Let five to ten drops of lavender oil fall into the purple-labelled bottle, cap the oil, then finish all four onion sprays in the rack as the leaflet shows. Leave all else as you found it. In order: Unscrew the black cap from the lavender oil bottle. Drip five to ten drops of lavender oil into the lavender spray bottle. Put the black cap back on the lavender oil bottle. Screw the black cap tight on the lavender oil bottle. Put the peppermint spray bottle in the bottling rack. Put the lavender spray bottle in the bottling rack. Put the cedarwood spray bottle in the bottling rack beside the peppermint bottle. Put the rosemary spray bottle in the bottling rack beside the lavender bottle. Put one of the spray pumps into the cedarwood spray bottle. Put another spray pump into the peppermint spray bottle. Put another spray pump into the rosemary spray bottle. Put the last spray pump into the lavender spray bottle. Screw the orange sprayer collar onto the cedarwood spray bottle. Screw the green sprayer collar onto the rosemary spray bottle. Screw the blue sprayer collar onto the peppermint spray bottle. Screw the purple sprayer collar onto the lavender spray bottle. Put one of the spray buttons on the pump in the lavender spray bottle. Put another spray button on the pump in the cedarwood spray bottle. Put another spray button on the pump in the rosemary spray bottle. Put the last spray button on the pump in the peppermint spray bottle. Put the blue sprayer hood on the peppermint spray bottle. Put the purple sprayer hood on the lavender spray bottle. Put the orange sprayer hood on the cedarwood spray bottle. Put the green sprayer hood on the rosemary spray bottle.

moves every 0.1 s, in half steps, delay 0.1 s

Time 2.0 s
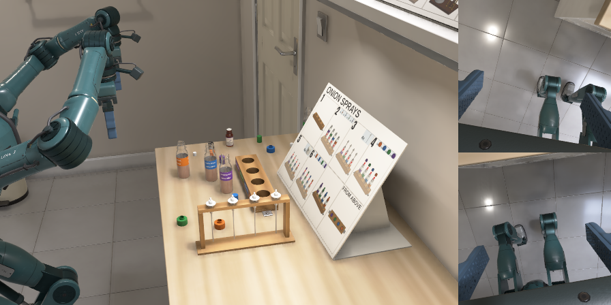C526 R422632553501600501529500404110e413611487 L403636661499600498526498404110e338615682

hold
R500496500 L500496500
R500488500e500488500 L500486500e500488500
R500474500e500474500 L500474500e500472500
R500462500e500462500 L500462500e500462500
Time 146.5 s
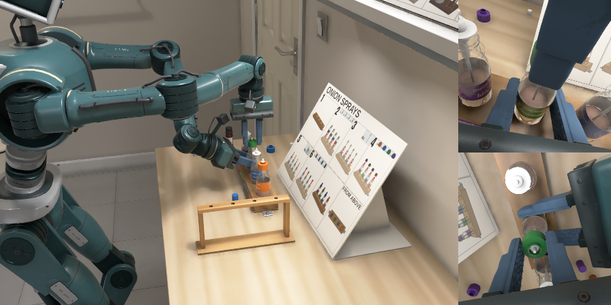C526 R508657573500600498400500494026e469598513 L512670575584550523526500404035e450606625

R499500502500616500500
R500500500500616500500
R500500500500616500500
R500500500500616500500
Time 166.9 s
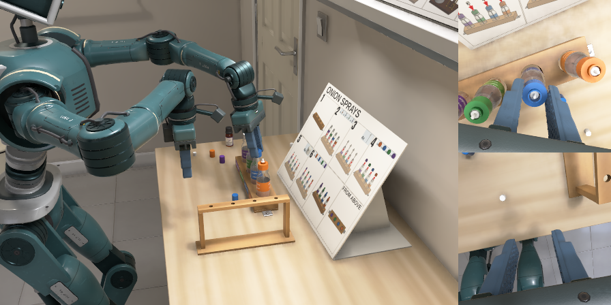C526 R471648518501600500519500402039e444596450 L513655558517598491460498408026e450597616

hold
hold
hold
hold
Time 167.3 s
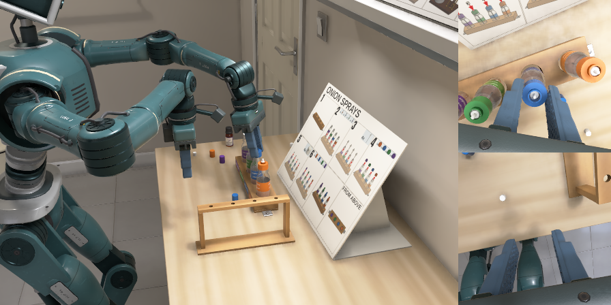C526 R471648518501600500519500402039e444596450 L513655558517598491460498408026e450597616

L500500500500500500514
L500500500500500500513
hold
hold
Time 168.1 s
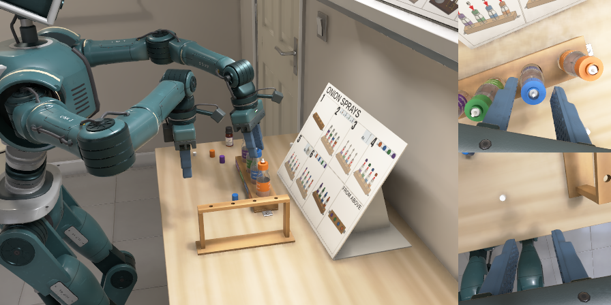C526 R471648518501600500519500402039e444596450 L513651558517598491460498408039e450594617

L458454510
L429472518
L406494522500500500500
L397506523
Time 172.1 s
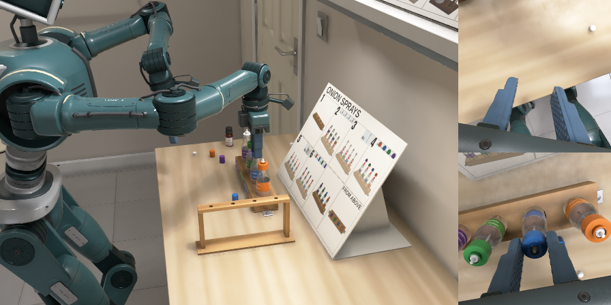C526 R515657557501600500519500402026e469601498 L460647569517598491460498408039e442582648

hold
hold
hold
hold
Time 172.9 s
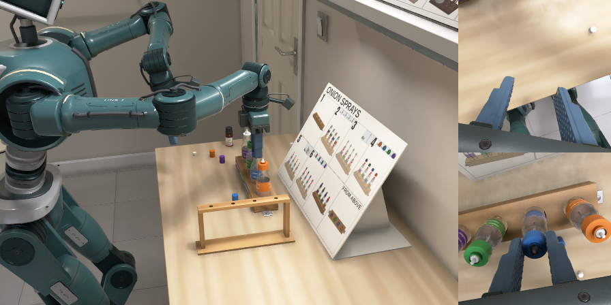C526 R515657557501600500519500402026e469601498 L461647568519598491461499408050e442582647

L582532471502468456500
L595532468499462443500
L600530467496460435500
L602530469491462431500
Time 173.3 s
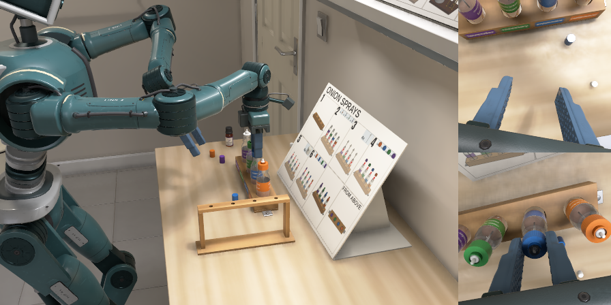C526 R515657557501600500519500402026e469601498 L477653563547589499482509402050e446583635

L599530469488466434500
L584526475488474444500
L569522484490482458500
L558524495493490474500
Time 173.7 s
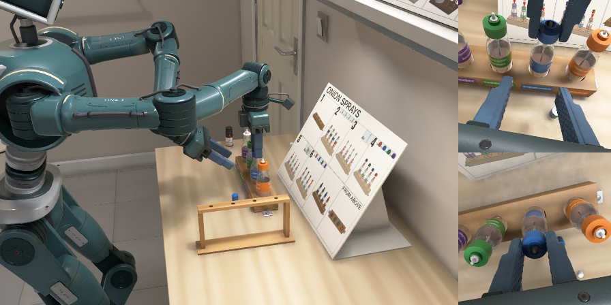C526 R515657557501600500519500402026e469601498 L496660557579560510509504401050e449592618

L552524503497496485500
L547524505
L545524505
L539524506
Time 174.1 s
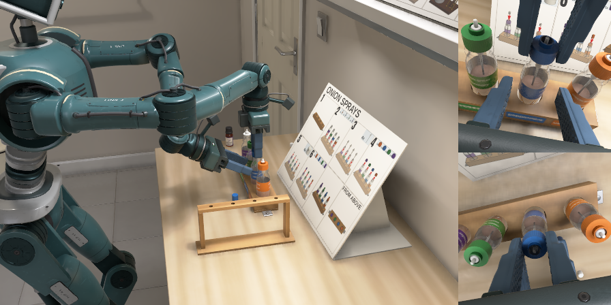C526 R515657557501600500519500402026e469601498 L507665557586550512514500401050e450599613

L532518505
L517510504
L506504502500500500460
L502502501500500500460
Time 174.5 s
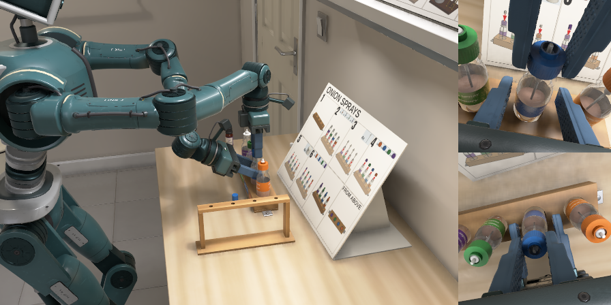C526 R515657557501600500519500402026e469601498 L514668558586550512514500401050e450603612

L500500500500500500460
L500500500500500500463
hold
hold
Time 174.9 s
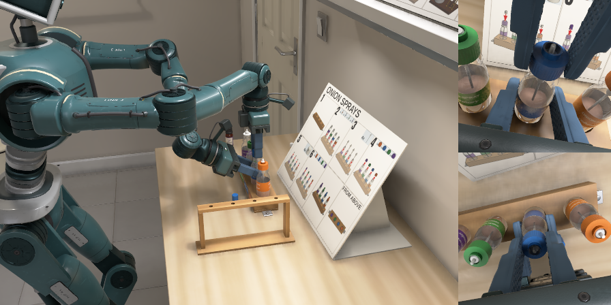C526 R515657557501600500519500402026e469601498 L514669558586550512514500401035e450603612

hold
hold
hold
R500502500500538500500e498492499
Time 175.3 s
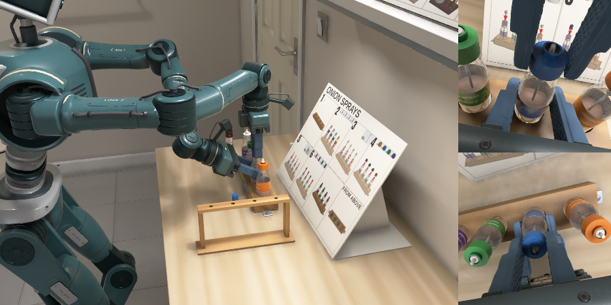C526 R515657557501600500519500402026e469601498 L514669558586550512514500401035e450603612

R500502500501580498500
R500502500501606498500
R500502500500616500500
R499502502500620500500
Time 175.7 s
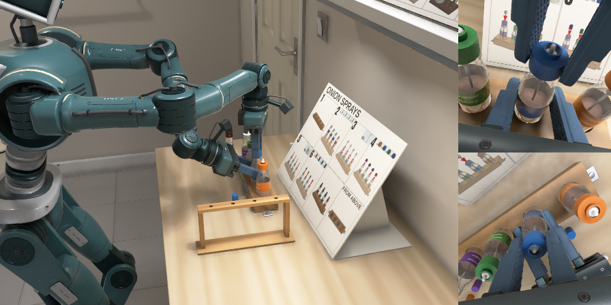C526 R514657556502600499473500404026e469600498 L514669558586549512514500401035e450603612

R499502502501622498500
R500502500501624498500
R500502500501622498500
R502502501500622500500
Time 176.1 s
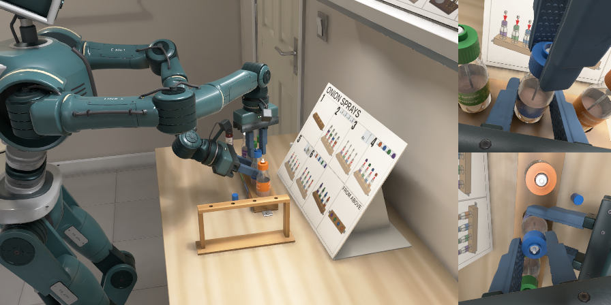C526 R511657557501600498409500459026e469600498 L514669558586549512514500401035e450603612

R502502501500622500500
R502502501501624498500
R500502503501624498500
R500500503501622498500
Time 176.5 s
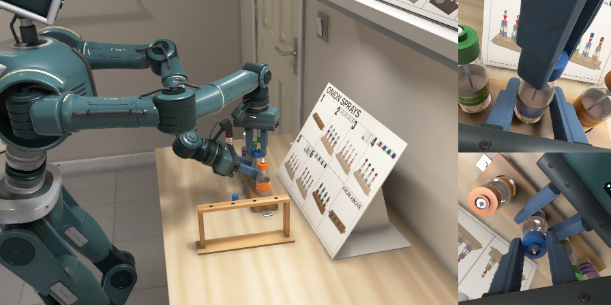C526 R510657558499600498411500545026e469600498 L514669558586550512514500401035e450603612

R500500503500622500500e500492503
R500500503500622500500
R500500503501622498500
R500500500501622498500 L498500499500500500500
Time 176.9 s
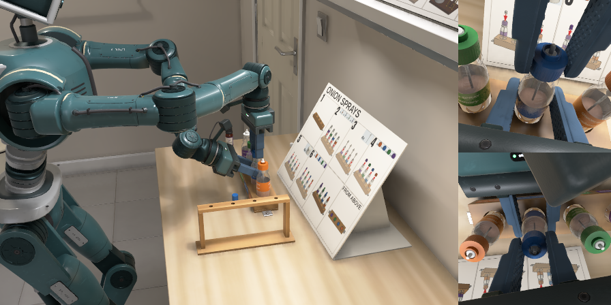C526 R511657561498600499477501597026e469599498 L514668558586550512514500401035e450602612

R500500500500622500500
R502500501500622500500
R502500501500622500500
R502500501500622500500
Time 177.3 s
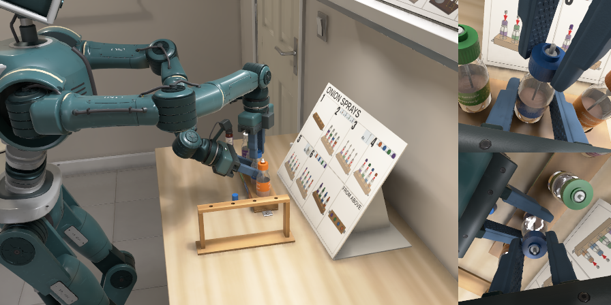C526 R513657562498600500560501580026e469599498 L514669558586550512514500401035e450603612

R502500501500622500500
R500498500501614498500
R500498500501596498515
R500498500500560500509e500490503
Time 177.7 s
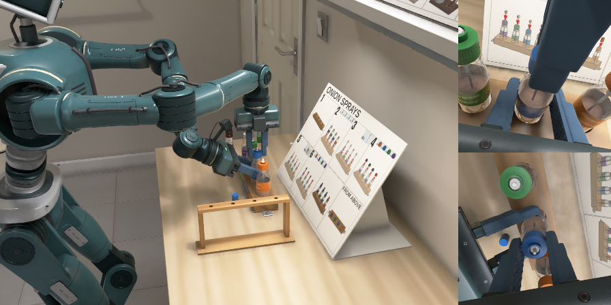C526 R515657561499600501600500507026e469598498 L514668558586550512514500401035e450602612

R502500501500524500500
R500500500 L500500500
R498500499500494500500
R500500500500462500500
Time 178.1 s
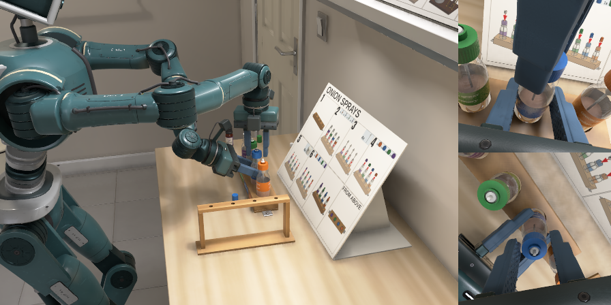C526 R515657560500600501598500480035e469597499 L514669558586550512514500401035e450603612

R500500500500426500500
R500500500500402500500
R500500500500390500500
R500500500500386500500
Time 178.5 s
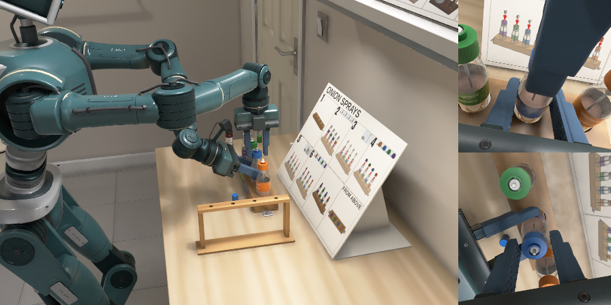C526 R514657561499600501597500524035e469598498 L514669558586550512514500401035e450603612

R500500500500384500500
R500500500500384500500
R500500500500384500500
R500500500500384500500
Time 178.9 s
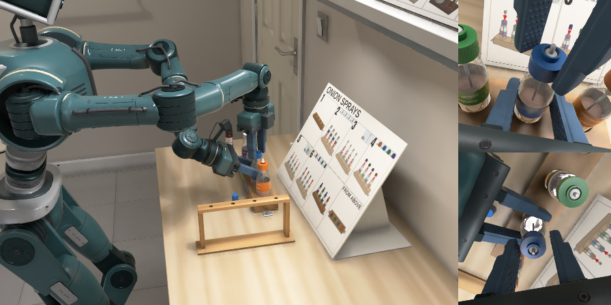C526 R513657562499600500548500588035e469599498 L514669558586550512514500401035e450603612

R500500500500384500500
R500502500500384500500
R500502500500384500500
R500500500500384500500
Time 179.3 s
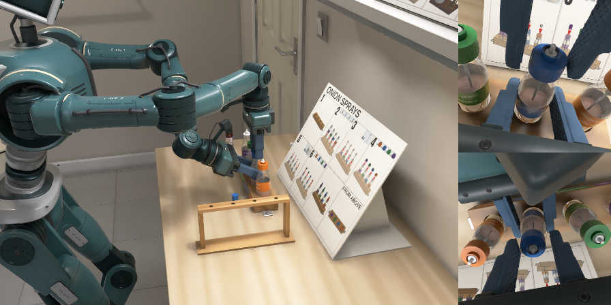C526 R511657561499600499466500594035e469599498 L514669558586550512514500401035e450603612

R500498500500384500500
R500498500500386500500
R500500500500386500500
R500500500500394500500
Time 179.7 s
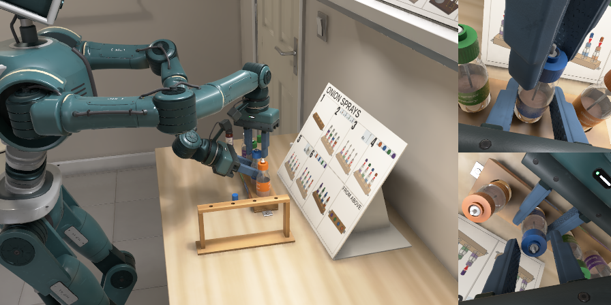C526 R510657559500600498408500539035e469600498 L514669558586550512514500401035e450603612

R500500500500406500465
R500500500500442500500
R500500500
hold
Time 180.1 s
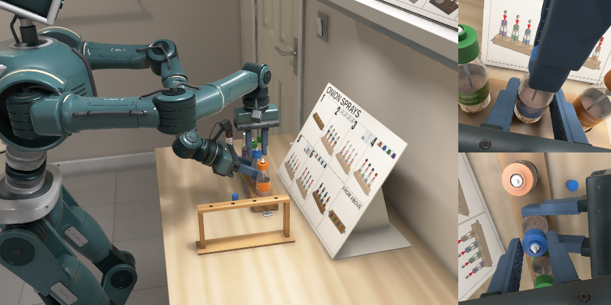C526 R511657557501600498403500476026e469600498 L514669558586550512514500401035e450603612

R500500500500506500500
R500500500500536500500
R500500500500570500500
R500500500500596500500
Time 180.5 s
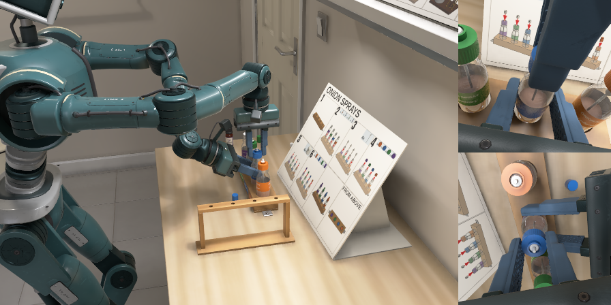C526 R511657557500600498401500485025e469600498 L514669558586550512514500401035e450603612

R500500500500608500500e500492500 Le500498500
R500500500500612500500
R500500500500612500500
R499500502500612500500
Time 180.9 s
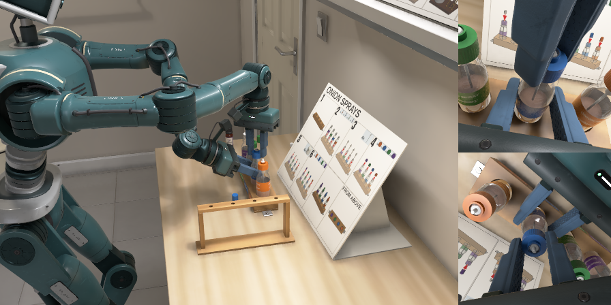C526 R510657559500600498416501555025e469599498 L514668558586550512514500401035e450602612

R497500500500612500500
R497500500500614500500
R499500502502612501500
R499500502502612501500
